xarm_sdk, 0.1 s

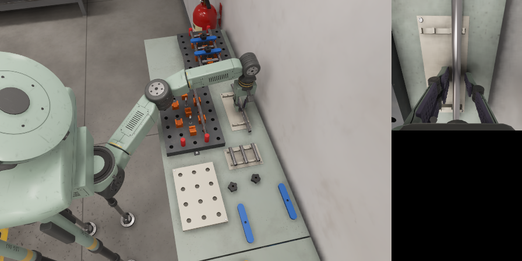R 820 285 30, 0 0 -100, 100 0 0, 31. Base. Camera 462 -431 1006, 11 54 -84, 98 -20 0
arm.set_servo_cartesian([819.5, 285.3, 30.4, 180.0, 0.1, 90.0])
arm.set_gripper_position(219)
base.move(0.0, 0.0, 0.0)

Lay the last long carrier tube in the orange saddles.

arm.set_gripper_position(0)
